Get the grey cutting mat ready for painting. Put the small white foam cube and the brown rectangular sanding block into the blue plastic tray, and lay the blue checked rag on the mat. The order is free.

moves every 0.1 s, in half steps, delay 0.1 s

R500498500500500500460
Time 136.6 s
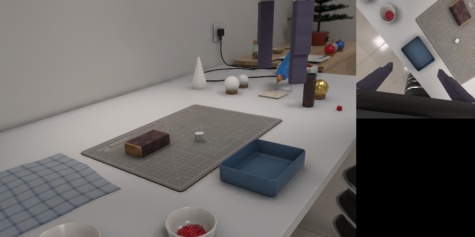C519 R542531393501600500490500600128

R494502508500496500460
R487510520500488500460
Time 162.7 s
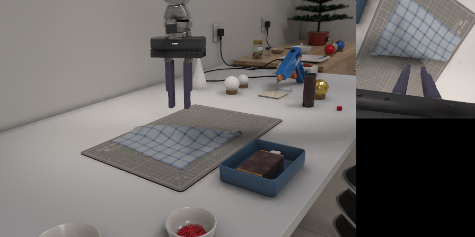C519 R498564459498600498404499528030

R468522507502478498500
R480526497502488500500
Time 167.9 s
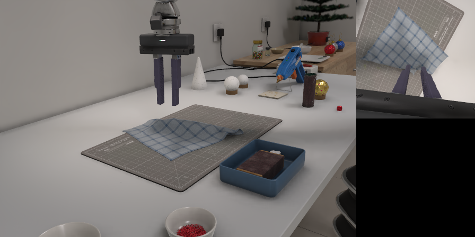C519 R491562461497600496408499538030

R481496461494536504500
R483496461496534504500
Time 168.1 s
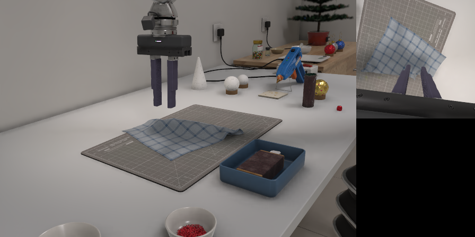C519 R489562456495600494415499553030

R483498461496534502500
R481500459494534502500
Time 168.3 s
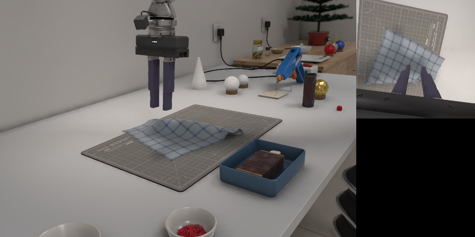C519 R487562451493600494423499564030

R479508457494534504500
R479514459494532504500
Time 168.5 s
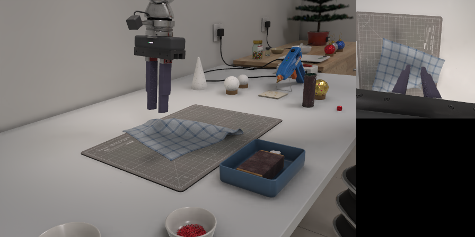C519 R484562447492599493432499573030

R487524470496524502500
R493530484498514502500
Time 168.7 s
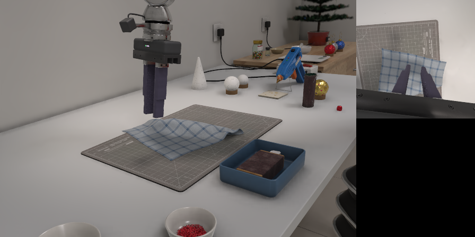C519 R482564442489599492442500581030

R498518494
hold
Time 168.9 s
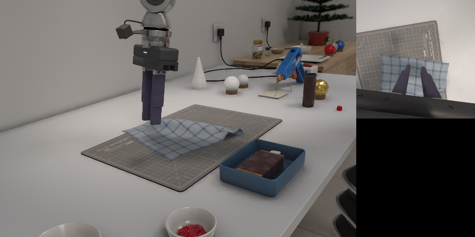C519 R481567440489599493446500584030

hold
hold
R502518500
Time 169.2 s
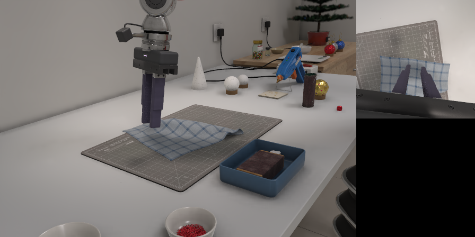C519 R481568440488599492447500585030

R502536500
R500540500
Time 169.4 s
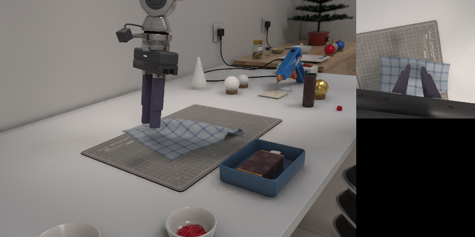C519 R481570440488599492447500585030

R500532502
R502528502
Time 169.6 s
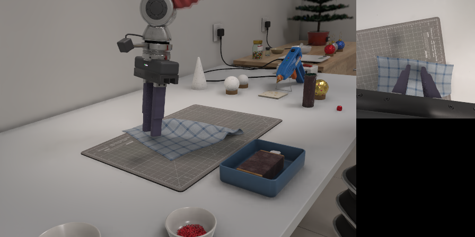C519 R481574440488599492447500585030

R502522500500502500470
R500512500
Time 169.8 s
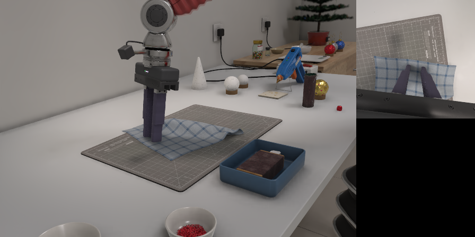C519 R481578440488599492447500585030

hold
hold
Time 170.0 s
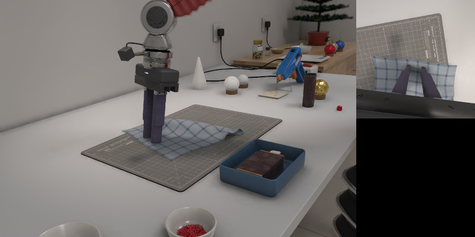C519 R481578440488599492447500585030

hold
hold
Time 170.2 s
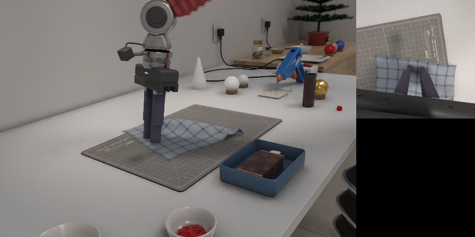C519 R481578440488599492447500585020

hold
hold
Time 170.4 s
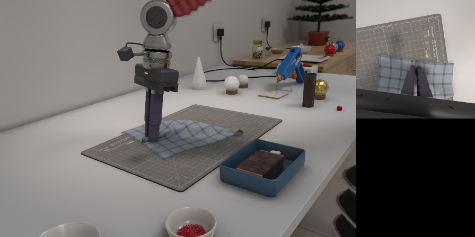C519 R481578440488599492447500585006

hold
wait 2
R502500496500496498500
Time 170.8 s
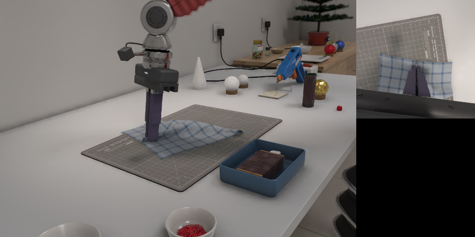C519 R481578440488599492447500585002

R502490488500492500500
R495484472500490502500
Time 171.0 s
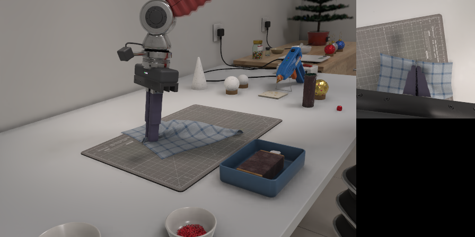C519 R481578440489599492446500584002

R489484456498486502500
R486492446498482500500
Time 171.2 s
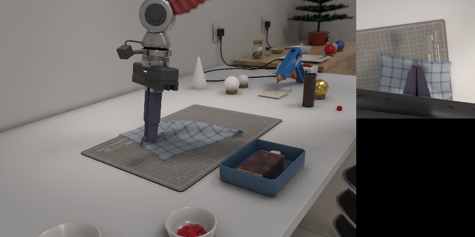C519 R480577436488599492442500582002

R486496442498482500500
R486498440498482502500
